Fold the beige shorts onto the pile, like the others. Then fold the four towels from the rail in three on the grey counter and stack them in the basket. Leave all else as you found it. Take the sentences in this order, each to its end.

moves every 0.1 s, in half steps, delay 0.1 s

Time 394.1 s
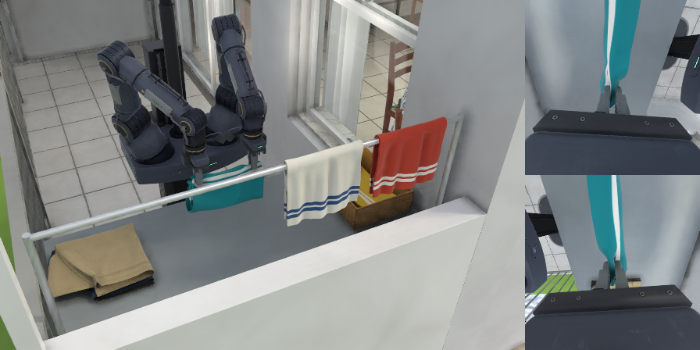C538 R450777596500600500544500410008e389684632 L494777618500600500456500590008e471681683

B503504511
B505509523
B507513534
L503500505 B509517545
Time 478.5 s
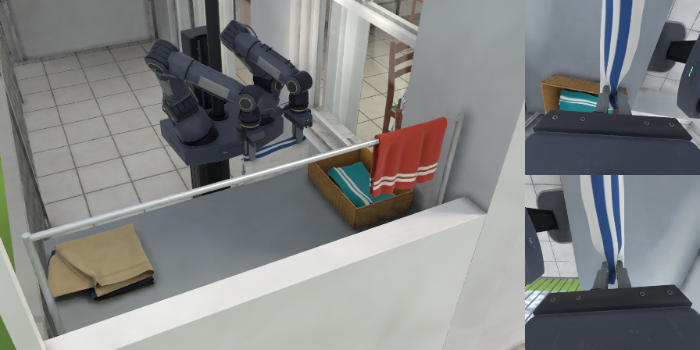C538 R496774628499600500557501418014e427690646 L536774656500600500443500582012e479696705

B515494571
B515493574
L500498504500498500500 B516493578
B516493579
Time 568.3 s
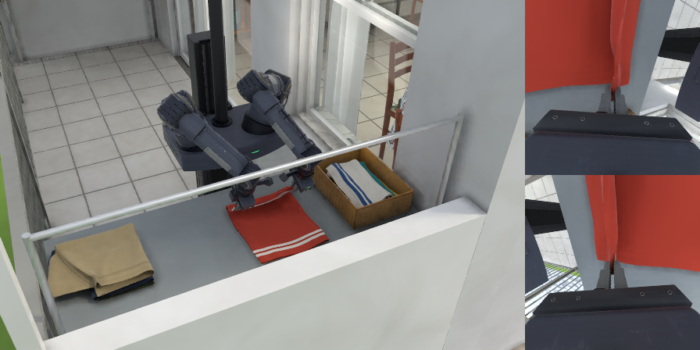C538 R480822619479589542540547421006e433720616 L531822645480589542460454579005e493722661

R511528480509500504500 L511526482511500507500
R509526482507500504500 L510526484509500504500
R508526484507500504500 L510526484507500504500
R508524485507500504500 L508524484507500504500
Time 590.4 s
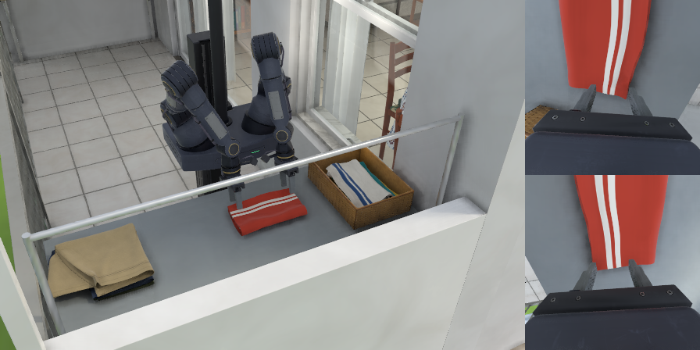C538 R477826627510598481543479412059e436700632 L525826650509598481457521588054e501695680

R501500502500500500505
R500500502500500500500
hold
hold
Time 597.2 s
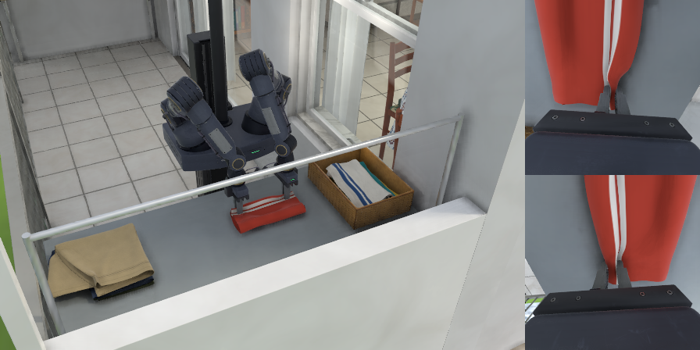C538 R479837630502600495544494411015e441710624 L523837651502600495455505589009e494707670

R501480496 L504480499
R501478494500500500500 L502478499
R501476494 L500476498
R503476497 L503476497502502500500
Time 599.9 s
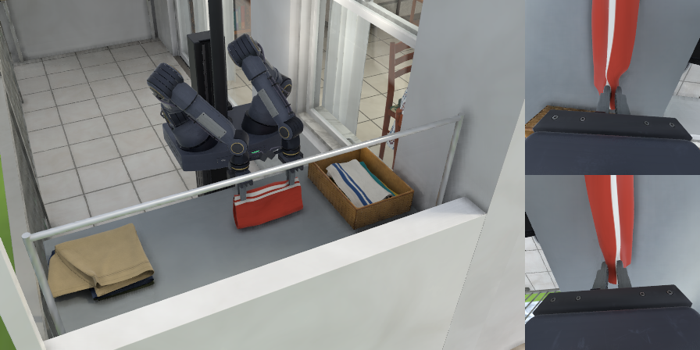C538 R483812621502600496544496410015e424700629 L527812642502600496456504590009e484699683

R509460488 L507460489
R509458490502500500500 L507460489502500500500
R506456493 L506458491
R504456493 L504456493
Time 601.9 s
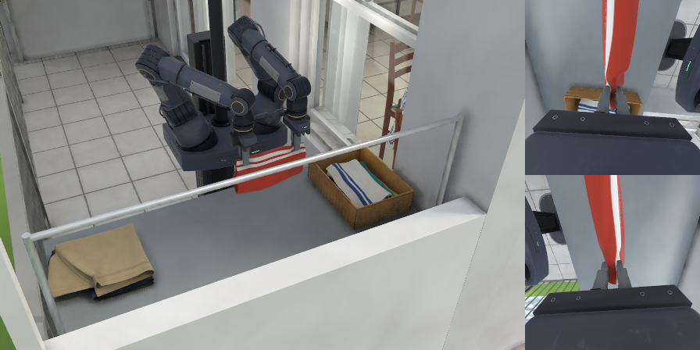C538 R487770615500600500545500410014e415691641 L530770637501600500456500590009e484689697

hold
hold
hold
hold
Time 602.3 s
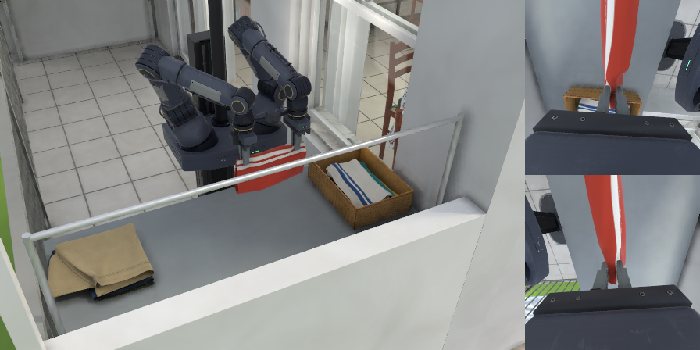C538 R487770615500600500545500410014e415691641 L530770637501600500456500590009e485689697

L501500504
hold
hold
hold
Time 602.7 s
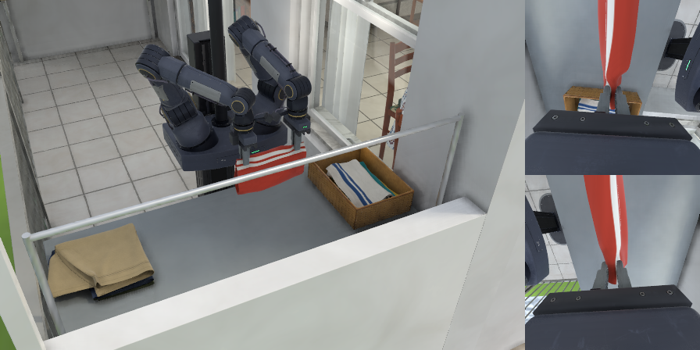C538 R487770615500600500545500410014e415691641 L530770637501600500456500590009e485689697

B500500501
B500500507
B501500517
B503499528
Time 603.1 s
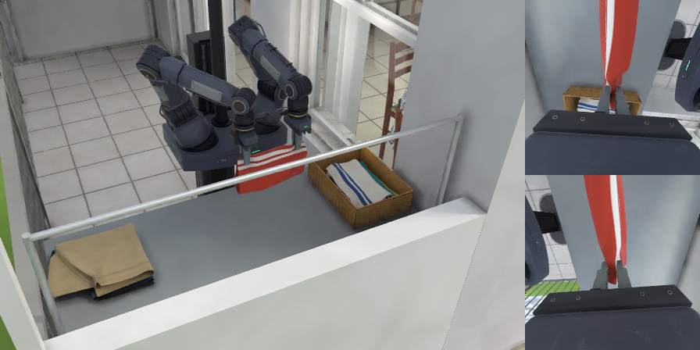C538 R489770616500600500547500412014e417691640 L532770639501600500453500588009e485689698

B503499539
B504500550
B505500558
B505499566
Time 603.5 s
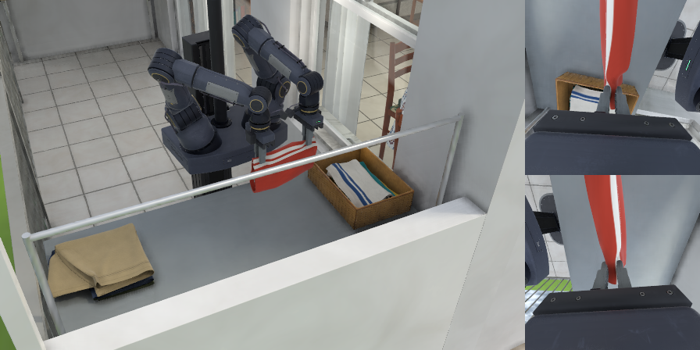C538 R502770619500600500557500418014e426691635 L542770647501600500444500583009e488689699

B505499572
B506499575
B506499576
R499498502 B506499579
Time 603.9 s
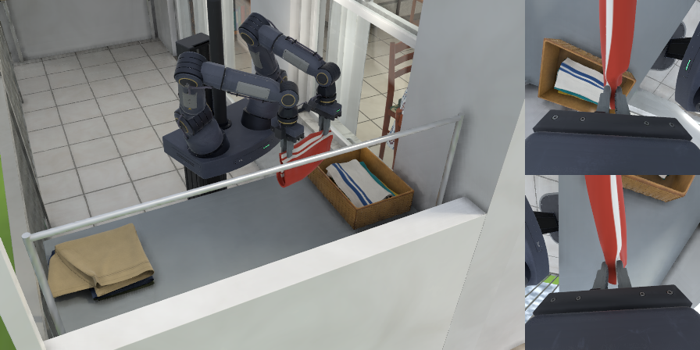C538 R528770630500600500575500434014e452691626 L560770667501600500425500566009e495688705

B506500578
B506500573
B505499569
B505499565
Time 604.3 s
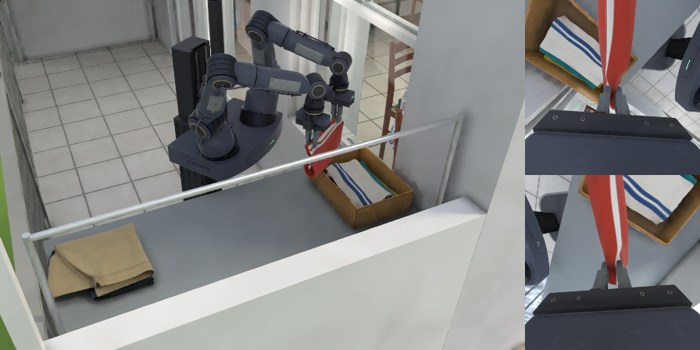C538 R549770645500600500588500453014e476691625 L572770689500600500412500547009e500688711

B504499555
B504499548
B503500537
B502500526
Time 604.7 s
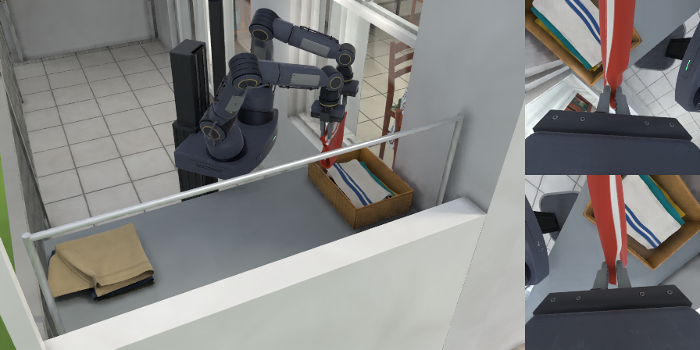C538 R560770657500600500594500466014e491691627 L577770703500600500406500534009e502688715

B501500514
hold
hold
hold
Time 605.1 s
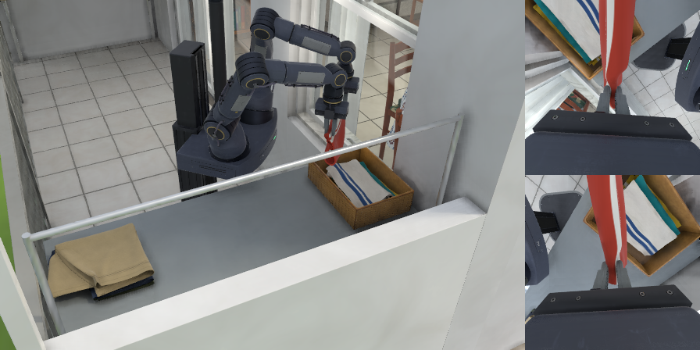C538 R562770660500600500595500468014e493691627 L577770706500600500405500532009e502688716

hold
R508498498500496500500 L502498499500496500500
R517498490500492500500 L506498494500492500500
R522500487499490498500 L508500493500490500500
R525500488499490498500 L508500493500490500500
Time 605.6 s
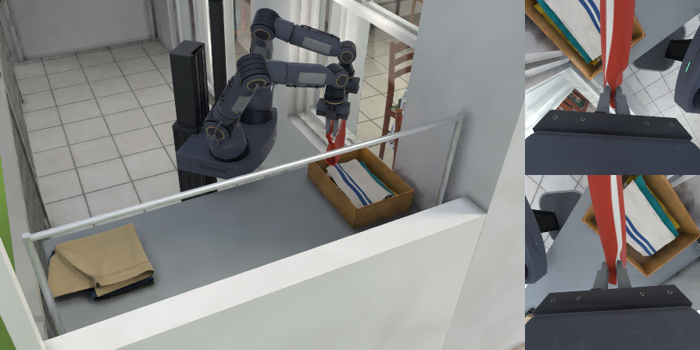C538 R564770658500600501596500472014e495692626 L578770705500600501404500528009e503689715

R527498486499490498500 L509498492499488498500
R529498485499488498500 L509498492499488498500
R531500486501488497500 L509500492502488499500
R533500485501488497500 L511500491502486499500
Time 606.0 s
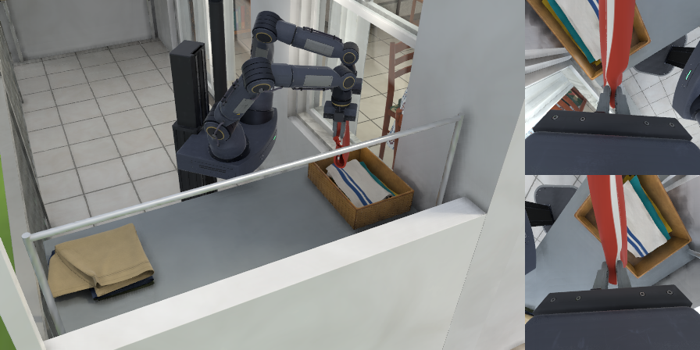C538 R571770655501600500598499480014e500695625 L580770703501600501402501521009e505691712

R533500485499486498500 L511500491499484498500
R534498487499484498500 L511498491499484498500
R537498488501484497500 L511500491501484497500
R539500487501484497500 L512500488501484497500e506518478
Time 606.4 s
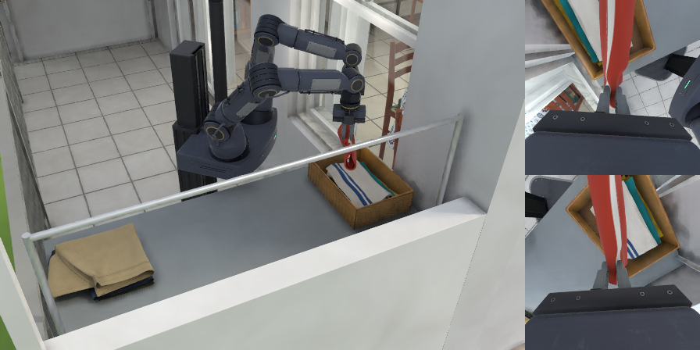C538 R578770652502600501599498489014e504698624 L583770701502600501401502511009e506693710

R539500487500484496500 L511500487501484497500
R537500488500484496500 L509500488501484497500
R538500489500482496500 L509500488501482497500
R539502491498482497500 L511500487499482498500
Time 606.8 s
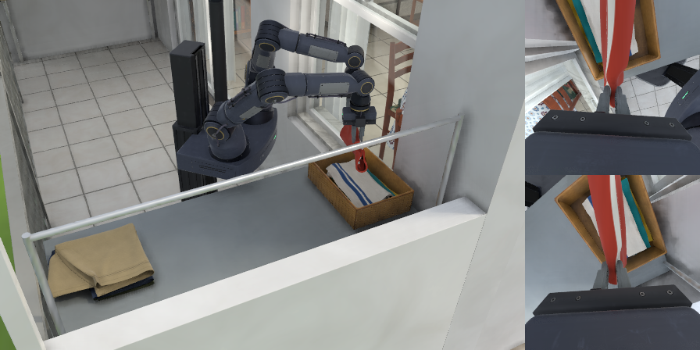C538 R587771648504600502600496503014e511704624 L586771697504600502400504497009e507697706

R542502489498480497500 L511502487498480497500
R543504491500480496500 L511504487500478496500
R543506491500478496500 L511506484500478496500
R545508490500476496500 L510508482500476496500
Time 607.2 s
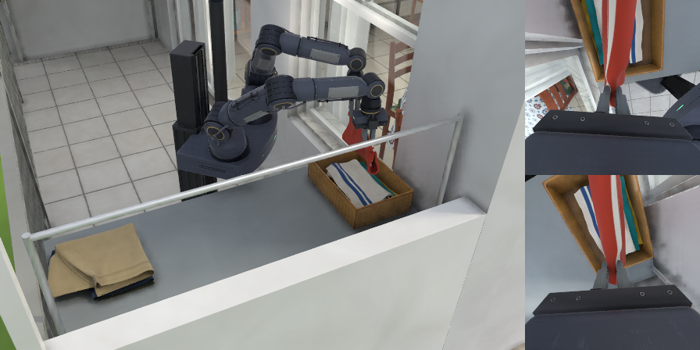C538 R596771646506600503599494516014e516708625 L588771694506600503401506484009e508699703

R546512491501478495500 L509510483500476496500e504526475
R544512492500478493500 L510512485501478495500
R539514496499480494500 L509514488501482495500
R534514499499484494500 L507516491500484496500
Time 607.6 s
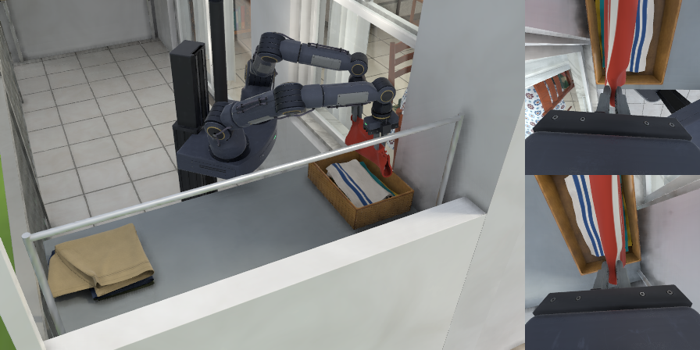C538 R606774644509600505594490532013e524715626 L591774690509599505406510468009e508704699

R531514501499488494500 L505516492500486496500
R524514502501490495500 L506516494500490496500
R519518505501492495500 L506516499500494496500
R516520504 L505520501501496497500
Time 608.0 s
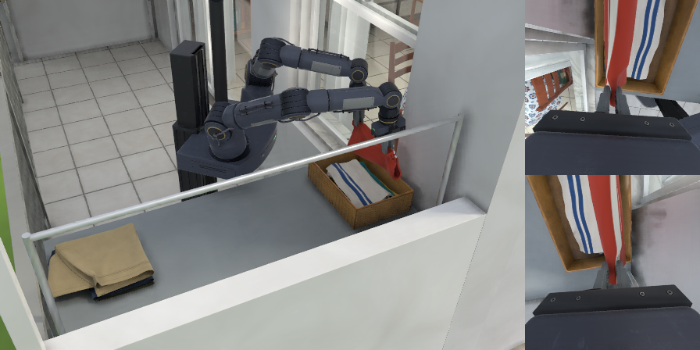C538 R613778643512599506590486542013e529721628 L593778688512599506410514458009e509708695

R513522506500498496500 L505524504501496497500
R510526506501498495500 L506526506502498496500
R508528505 L506526506502498496500e505520488
R505524504501498497500 L506524506501498497500e505520488
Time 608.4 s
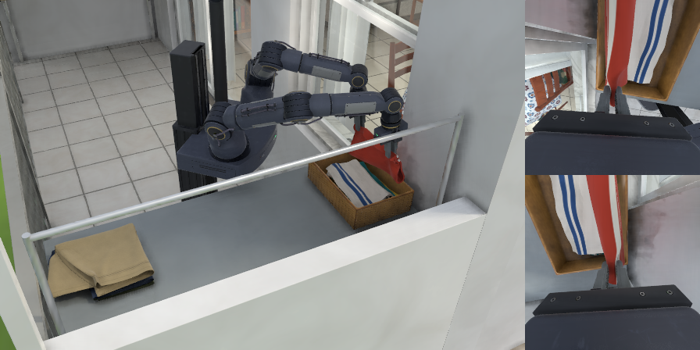C538 R616784644515599507589483543013e530724628 L595784688514599508411516457009e509711693

R502512503 L505514504
R499502503
hold
L498498504
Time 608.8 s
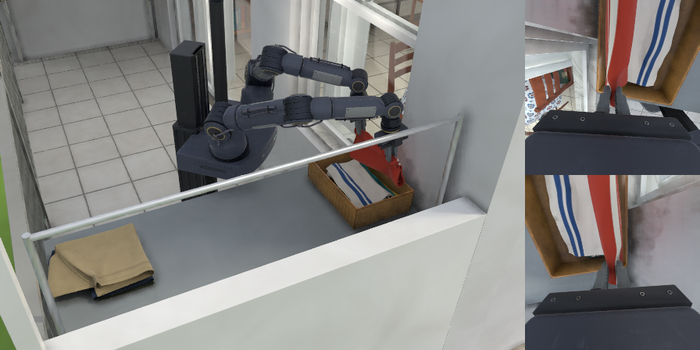C538 R617787645516599507588483544013e530725627 L595787688515599508412517456009e510712692

hold
hold
R502502503 L502504503
R505508504502500499500 L504508507499500498500
R506512506 L505512509
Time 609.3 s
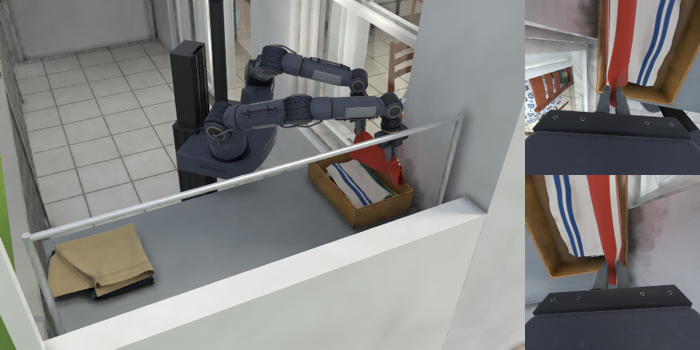C538 R618787645516598507588483544013e531726628 L596787689515599508412517456009e510713692

R504512507 L504512507
R504512507 L504514507
R503514505 L503514505
R501516502 L500516504
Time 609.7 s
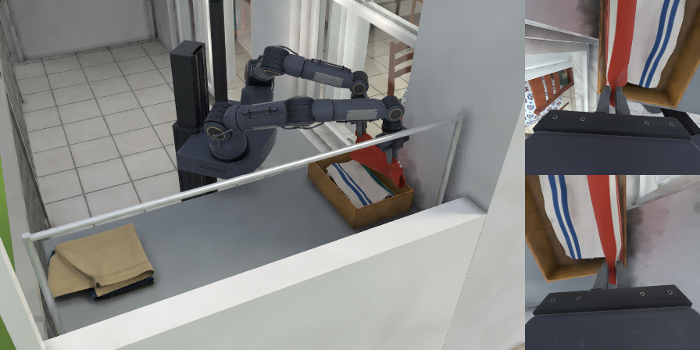C538 R619790646516598508588482544013e532728628 L597790690516598507412517456009e512713692

R498518501 L499518503
R498518501 L498518501
R498518501 L498520501
R498520501 L497520502
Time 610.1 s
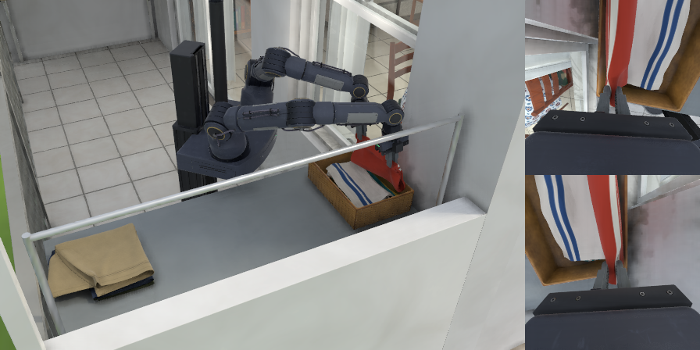C538 R619795646516598508588482544013e533729627 L597795690516598507412517456009e513715691

R497520502 L497520502
R493520500500500500500 L494520501500500500500e499514491
R489520497498500501500 L490520499
R486520496 L486520496499500503500
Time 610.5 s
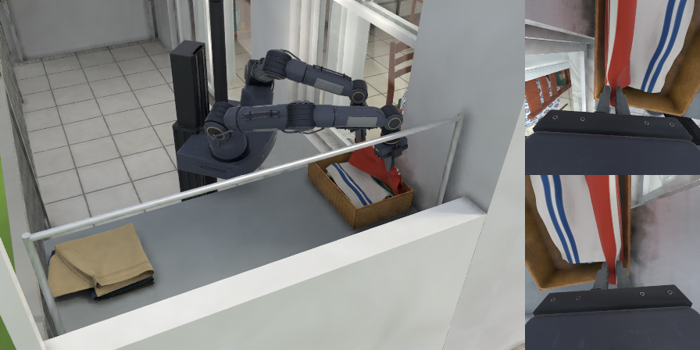C538 R619799646515598508588483543013e533731627 L597799690516598507412517456009e513716690

R486518496498500501500 L486518496
R486516496499500503500e500500500 L486518496
R485516495 L485518495498500501500
R485516495498500501500 L483516494498500504500
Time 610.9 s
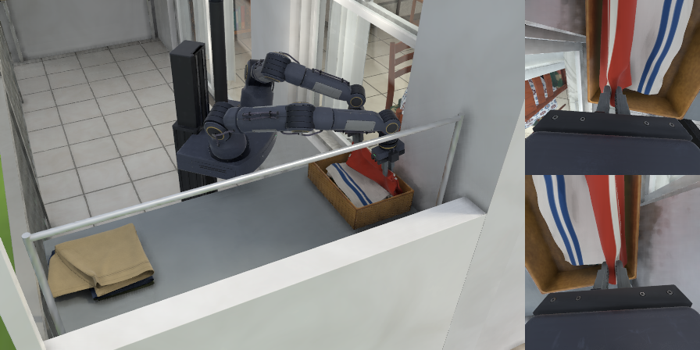C538 R616804644514599507589485543013e532730625 L594804688514599507411516457009e512718689

R483516494498500504500 L481516495
R482514492 L481516495499498503500
R480514493499498503500 L483514494498498504500
R483514494498498504500 L483514494498500504500
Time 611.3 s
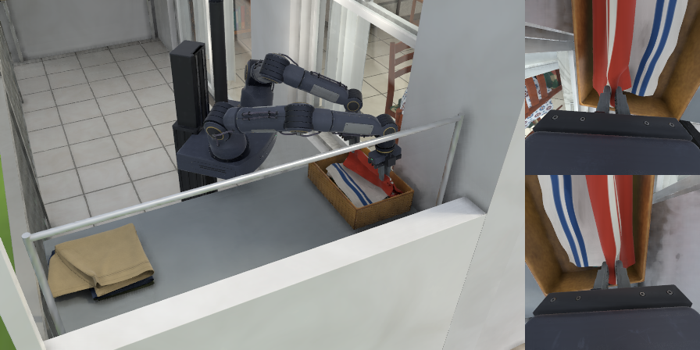C538 R612808642512599506589487543013e530731623 L590808686512599506411513456009e511719689

R483514494498500504500 L483514494498500504500
R483514494498500504500 L483516494
R483514494 L483514494498500504500e496510493
R481514495498500504500 L481514495
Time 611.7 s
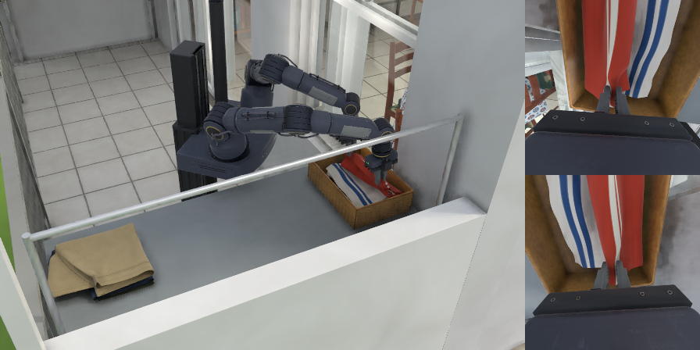C538 R609811641509599505589489544013e529731621 L587811685510599505411511456009e510720688

R483512494498500504500 L484512496498500504500
R484512496498500504500 L484512496
R485512495498500504500 L485512495498500504500
R485510495498500504500 L485512495498500504500
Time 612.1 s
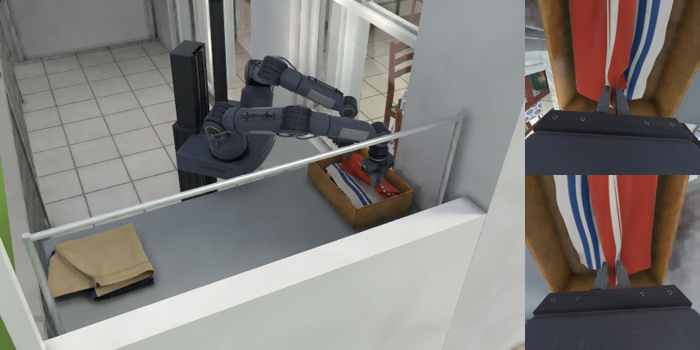C538 R605814639507600504589492544013e529731620 L584814683508600503411508456009e509721687

R485510495498500504500 L486512496499500505500
R486510496498500504500 L485510497
R486508496 L486508496498500504500
R487508498499500503500 L486508496
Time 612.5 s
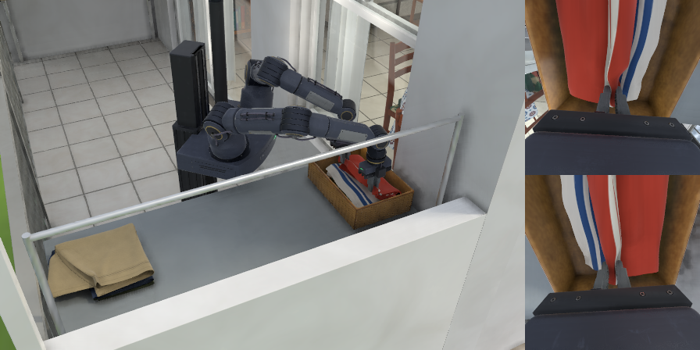C538 R603817638505600503590495544013e528731619 L581817682505600503410506456009e509721687

R489506497498500504500 L490506499
L493504500499500503500
R497500502
hold
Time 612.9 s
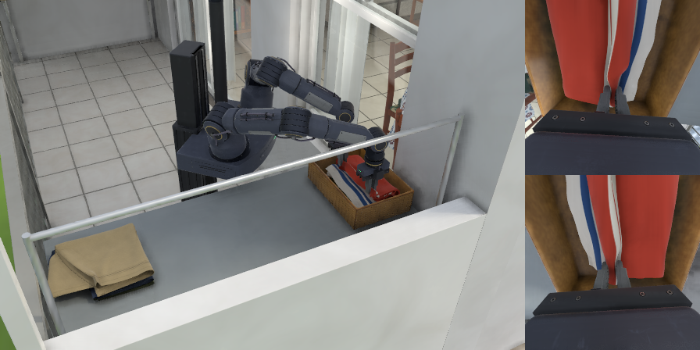C538 R601818637503600502590497544013e528731619 L579818681503600502410504456009e509721687

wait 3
L499498503
hold
hold
R495498499500500500506 L494498501500500500514
R491498496500500500515 L490498499
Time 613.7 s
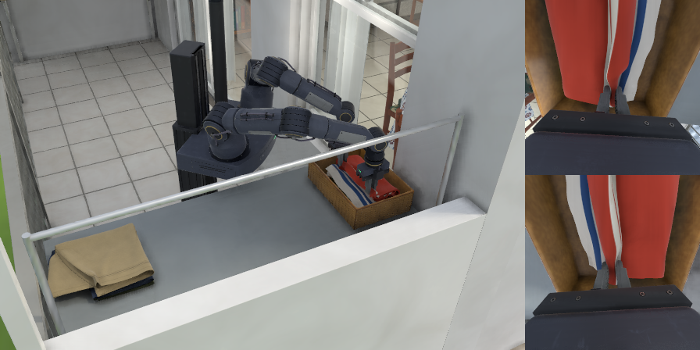C538 R601818637503600502590496544013e528731618 L579818681503600502410504456009e509721687

R488498495500500500509 L487500498
R486498496498500501523 L487500498498498501527
R485500495 L486500496
R486500496498500501526 L486500496498500501514
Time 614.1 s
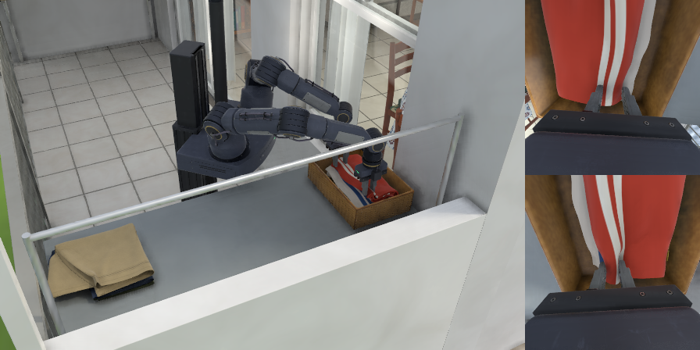C538 R599818636503600501590497544024e526730617 L577818680503600501410503456036e507721687

R485500497 L485500495
R486498496501500502513 L485500495498500501509
R488498495 L488500495
R489498497498500501500 L490500499
